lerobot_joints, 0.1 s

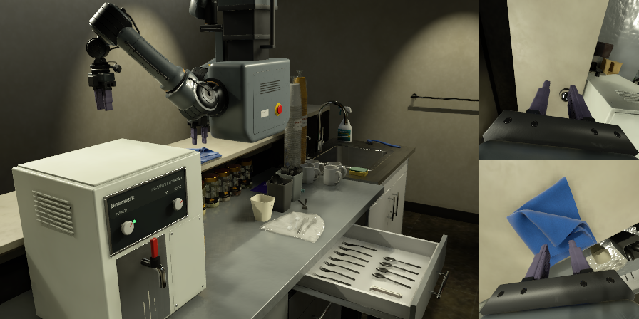R joints 121 34 -118 132 -64 12 28, 355 -138 1223, 1 4 -100, -39 -92 -4, 38. L joints 153 39 -135 106 -80 44 -131, 443 289 1432, 0 0 -100, -100 6 0, 36. Torso joints 631. Base. Camera -846 1318 1667, 54 -80 -27, -83 -56 -2
{"right_j1.pos": 121.1, "right_j2.pos": 33.7, "right_j3.pos": -118.1, "right_j4.pos": 132.3, "right_j5.pos": -63.8, "right_j6.pos": 11.6, "right_j7.pos": 28.3, "right_grip.pos": 41, "left_j1.pos": 153.2, "left_j2.pos": 39.0, "left_j3.pos": -135.2, "left_j4.pos": 106.4, "left_j5.pos": -80.1, "left_j6.pos": 43.6, "left_j7.pos": -131.4, "left_grip.pos": 38, "t1.pos": 630.7, "forward.pos": 0.0, "left.pos": 0.0, "turn_left.pos": 0.0}

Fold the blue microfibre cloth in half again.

{"right_j1.pos": 122.0, "right_j2.pos": 41.8, "right_j3.pos": -120.1, "right_j4.pos": 136.9, "right_j5.pos": -63.1, "right_j6.pos": 9.7, "right_j7.pos": 17.4, "right_grip.pos": 43, "left_j1.pos": 153.1, "left_j2.pos": 39.0, "left_j3.pos": -135.2, "left_j4.pos": 106.4, "left_j5.pos": -80.1, "left_j6.pos": 43.6, "left_j7.pos": -131.4, "left_grip.pos": 38, "t1.pos": 630.7, "forward.pos": -0.1, "left.pos": 0.0, "turn_left.pos": 0.0}
